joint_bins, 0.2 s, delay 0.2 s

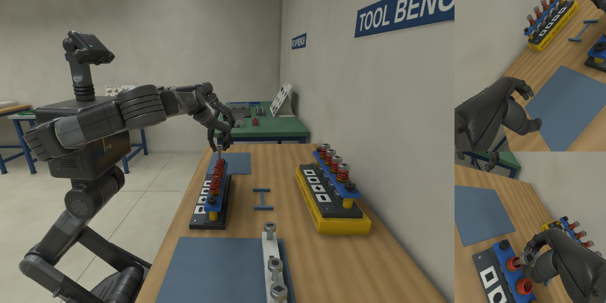R joints 111 13 -100 98 76 -59 59, 470 94 1023, -1 0 -100, 83 56 0, 25, tips 16 26 124, 25 66 126, 6 65 125, -10 43 56, -22 41 51. L joints 130 84 -120 106 93 -59 4, 456 418 1021, 0 0 -100, -96 29 0, 50, tips 15 -14 124, 24 -80 125, 6 -80 125, -10 -40 66, -21 -39 60. Torso joints 281. Base. Camera 591 -853 1359, -9 93 -35, 100 8 -4

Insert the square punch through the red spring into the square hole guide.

127 128 127 128 126 129 129 28 128 128 128 128 128 128 128 128 128 128 128 128 128 128 128 128 128 128 128 128 128 128 133 128 128 128 128 128 128 128 128 128 128 128 128 128 128 128 128 128 128 128
